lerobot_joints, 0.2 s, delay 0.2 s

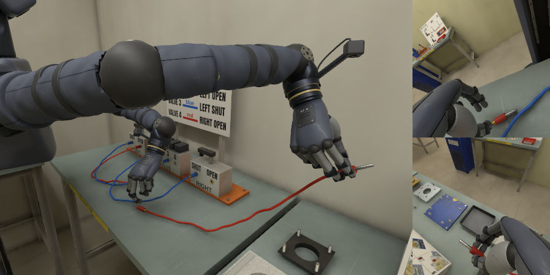R joints 115 60 -116 60 -111 98 -15, 558 -660 279, 49 -37 -79, -85 -41 -34, 8, tips 16 34 124, 25 57 125, 7 57 125, -10 43 56, -22 42 51. L joints 75 -12 -93 71 -68 74 104, 329 -201 63, 0 0 -100, 89 45 0, 22, tips 15 -28 124, 24 -65 126, 7 -66 126, -10 -40 66, -21 -39 60. Torso joints 692. Base. Camera 126 -841 465, 54 78 -31, 82 -57 1
{"right_j1.pos": 115.1, "right_j2.pos": 59.6, "right_j3.pos": -116.0, "right_j4.pos": 60.0, "right_j5.pos": -110.8, "right_j6.pos": 97.7, "right_j7.pos": -14.6, "right_grip.pos": 8, "right_thumb_x.pos": 15.9, "right_thumb_y.pos": 34.0, "right_thumb_z.pos": 124.3, "right_index_x.pos": 24.7, "right_index_y.pos": 57.2, "right_index_z.pos": 125.3, "right_middle_x.pos": 7.2, "right_middle_y.pos": 57.0, "right_middle_z.pos": 125.1, "right_ring_x.pos": -9.7, "right_ring_y.pos": 42.9, "right_ring_z.pos": 55.8, "right_little_x.pos": -22.1, "right_little_y.pos": 42.0, "right_little_z.pos": 51.1, "left_j1.pos": 75.1, "left_j2.pos": -12.1, "left_j3.pos": -93.4, "left_j4.pos": 70.9, "left_j5.pos": -67.8, "left_j6.pos": 73.9, "left_j7.pos": 103.9, "left_grip.pos": 23, "left_thumb_x.pos": 15.1, "left_thumb_y.pos": -28.1, "left_thumb_z.pos": 124.1, "left_index_x.pos": 23.8, "left_index_y.pos": -65.3, "left_index_z.pos": 125.5, "left_middle_x.pos": 6.6, "left_middle_y.pos": -65.7, "left_middle_z.pos": 125.7, "left_ring_x.pos": -10.1, "left_ring_y.pos": -40.0, "left_ring_z.pos": 66.3, "left_little_x.pos": -21.1, "left_little_y.pos": -38.9, "left_little_z.pos": 59.9, "t1.pos": 691.7, "forward.pos": 0.0, "left.pos": 0.0, "turn_left.pos": 0.0}

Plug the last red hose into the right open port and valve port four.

{"right_j1.pos": 115.9, "right_j2.pos": 59.3, "right_j3.pos": -116.1, "right_j4.pos": 59.7, "right_j5.pos": -111.5, "right_j6.pos": 98.1, "right_j7.pos": -14.3, "right_grip.pos": 0, "right_thumb_x.pos": 18.4, "right_thumb_y.pos": 54.3, "right_thumb_z.pos": 117.2, "right_index_x.pos": 22.1, "right_index_y.pos": 47.8, "right_index_z.pos": 122.0, "right_middle_x.pos": 6.0, "right_middle_y.pos": 47.1, "right_middle_z.pos": 120.2, "right_ring_x.pos": -9.8, "right_ring_y.pos": 43.1, "right_ring_z.pos": 55.6, "right_little_x.pos": -21.5, "right_little_y.pos": 41.2, "right_little_z.pos": 50.8, "left_j1.pos": 74.7, "left_j2.pos": -14.1, "left_j3.pos": -93.1, "left_j4.pos": 66.9, "left_j5.pos": -67.6, "left_j6.pos": 75.2, "left_j7.pos": 101.7, "left_grip.pos": 23, "left_thumb_x.pos": 14.7, "left_thumb_y.pos": -28.7, "left_thumb_z.pos": 125.0, "left_index_x.pos": 23.7, "left_index_y.pos": -65.4, "left_index_z.pos": 125.5, "left_middle_x.pos": 6.6, "left_middle_y.pos": -65.7, "left_middle_z.pos": 125.6, "left_ring_x.pos": -10.0, "left_ring_y.pos": -40.2, "left_ring_z.pos": 65.6, "left_little_x.pos": -20.8, "left_little_y.pos": -38.9, "left_little_z.pos": 59.9, "t1.pos": 691.1, "forward.pos": -0.2, "left.pos": 0.0, "turn_left.pos": 0.0}
